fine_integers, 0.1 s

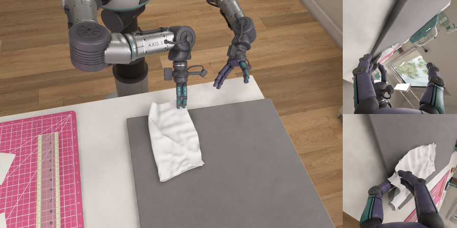R 380 -254 896, 36 -48 -80, 48 -64 60, 0, tips 0 -8 96, 8 2 97, -8 3 97. L 466 -133 921, 23 -93 -29, 74 -3 67, 83, tips 0 50 95, 8 -49 96, -8 -49 96. Camera 583 -679 1510, -28 51 -82, 85 52 3
37959,-25430,89647,23835,7949,2640,0,0,-806,9633,760,162,9696,-760,254,9724,46590,-13260,92091,16388,9313,-3731,8320,0,5013,9539,760,-4937,9649,-760,-4937,9649

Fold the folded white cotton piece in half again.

38763,-26112,90982,24341,8704,2584,19,0,-201,9367,760,-225,9514,-760,-160,9538,46588,-13267,92090,16389,9315,-3732,8320,0,5005,9544,760,-4929,9654,-760,-4929,9654
